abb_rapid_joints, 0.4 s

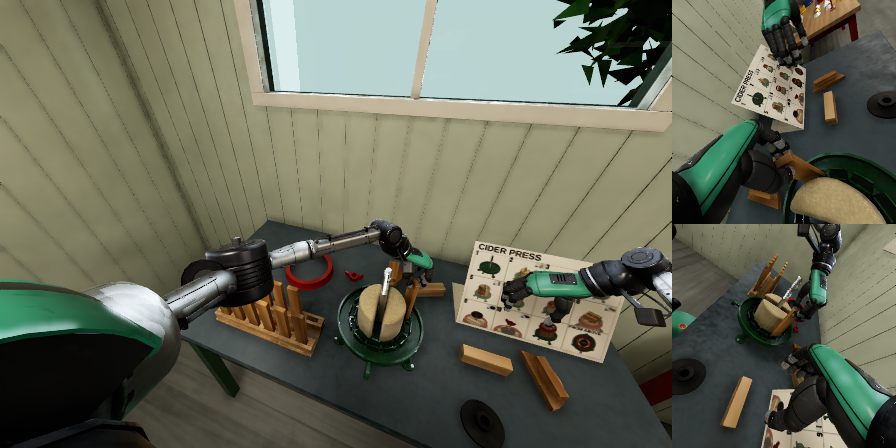R joints 55 32 -40 46 86 -84 -83, 563 -265 271, 0 0 -100, 13 99 0, 65, tips 15 6 124, 21 87 126, 4 87 126, -13 87 122, -27 89 109. L joints 60 18 -70 61 76 -48 -23, 574 -2 240, 0 -2 -100, -55 84 -2, 9, tips 15 -35 124, 23 -59 125, 5 -59 125, -10 -43 56, -22 -42 51. Torso joints 435. Base. Camera 82 35 771, 75 32 -58, 39 -92 0
T_ROB_R: MoveAbsJ [55.3,31.6,-39.6,46.3,85.6,-83.7,-83.4], vmax, fine, tool0;
T_ROB_R: g_MoveTo 65.5;
T_ROB_R: Set_thumb [15.2,6.4,124.5];
T_ROB_R: Set_index [20.7,86.9,125.7];
T_ROB_R: Set_middle [4.1,86.9,125.8];
T_ROB_R: Set_ring [-12.9,86.8,121.6];
T_ROB_R: Set_little [-27.4,88.8,109.3];
T_ROB_L: MoveAbsJ [59.8,18.0,-70.5,60.9,75.6,-48.1,-23.4], vmax, fine, tool0;
T_ROB_L: g_MoveTo 8.5;
T_ROB_L: Set_thumb [14.9,-35.4,124.1];
T_ROB_L: Set_index [23.1,-58.9,125.2];
T_ROB_L: Set_middle [5.4,-58.8,124.6];
T_ROB_L: Set_ring [-10.3,-43.1,56.1];
T_ROB_L: Set_little [-22.1,-42.0,50.6];
Set_torso [435.0];
Set_base [0.0,0.0,0.0];

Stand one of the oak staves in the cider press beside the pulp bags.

T_ROB_R: g_MoveTo 64.8;
T_ROB_R: Set_thumb [14.9,6.3,124.5];
T_ROB_R: Set_middle [4.1,87.1,125.9];
T_ROB_R: Set_ring [-12.8,87.6,121.6];
T_ROB_R: Set_little [-27.4,88.5,109.4];
T_ROB_L: MoveAbsJ [59.0,17.5,-70.5,60.1,75.4,-47.3,-24.0], vmax, fine, tool0;
T_ROB_L: g_MoveTo 0.0;
T_ROB_L: Set_thumb [16.9,-54.5,117.1];
T_ROB_L: Set_index [21.8,-48.7,121.4];
T_ROB_L: Set_middle [5.2,-49.4,120.3];
T_ROB_L: Set_ring [-10.4,-43.3,56.0];
T_ROB_L: Set_little [-21.7,-42.0,50.5];
